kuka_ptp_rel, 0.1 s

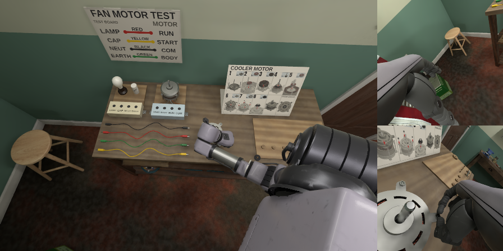R joints -15 9 92 -16 -104 139, 212 -415 76, 1 0 -100, -75 -66 0, 0, tips 14 35 108, 22 54 109, 5 45 62, -12 42 56, -28 40 51. L joints -52 49 123 -4 -37 58, 265 414 197, 0 0 -100, -99 -14 0, 96, tips 15 12 123, 26 -105 124, 5 -106 125, -16 -106 122, -40 -102 103. Torso joints 662. Base. Head -57 65. Camera 193 -51 953, 23 -35 -91, -84 -54 0

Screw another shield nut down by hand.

R: PTP_REL {A1 0.17, A2 0.23, A3 0.44, A4 0.66, A5 -0.89, A6 0.62}
R: GRIP(0.3)
R: SET_thumb({thumb_x -2.0, thumb_y -4.0, thumb_z 3.0})
R: SET_index({index_x 0.0, index_y 3.0, index_z 1.9})
L: PTP_REL {A1 0.02, A2 -0.04, A3 0.00, A4 0.02, A5 -0.01, A6 -0.06}
